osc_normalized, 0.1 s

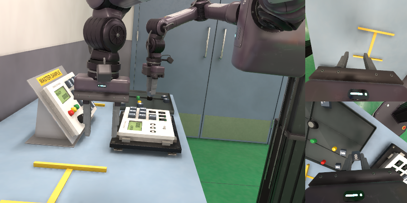R 441 -253 98, 0 0 -100, -71 70 0, 25. L 444 382 150, 0 0 -100, 97 26 0, 46. Base. Camera 263 893 378, 14 -95 -27, -98 -17 9

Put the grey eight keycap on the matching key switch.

[-0.016, 0.075, 0.020, 0.002, -0.002, 0.230, 1.00, 0.000, 0.000, 0.000, 0.000, 0.000, 0.000, 0.16, 0.000, 0.000, 0.000]
